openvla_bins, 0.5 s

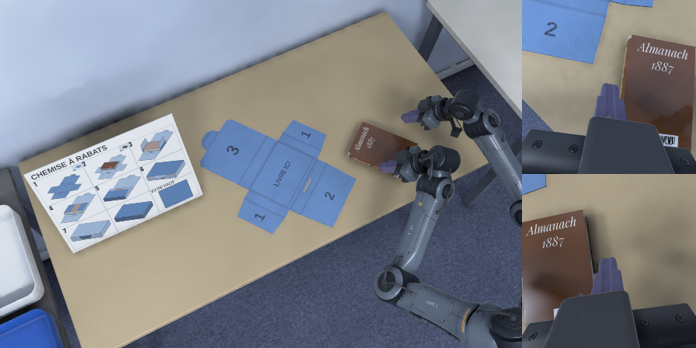R 460 -176 1666, -55 9 83, 45 -81 38, 0. L 375 -19 1593, -55 9 83, 45 -81 38, 0. Base. Camera 1520, 0 -43 -90

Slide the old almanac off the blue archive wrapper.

128 133 139 128 128 128 0 128 133 139 128 128 128 0 128 128 128
